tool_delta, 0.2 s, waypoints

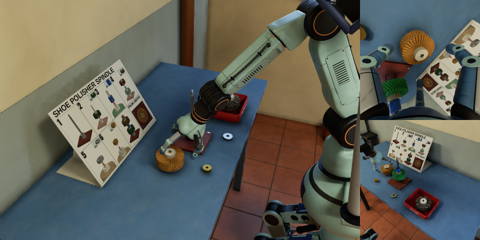R -13 717 863, -46 88 14, -84 -48 26, 117, tips 0 -67 147, 57 33 147, -58 33 146. Camera 815, 0 58 82, 100 0 0

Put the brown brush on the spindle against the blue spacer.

R500495527500500500501t500500500i500500500m499500500
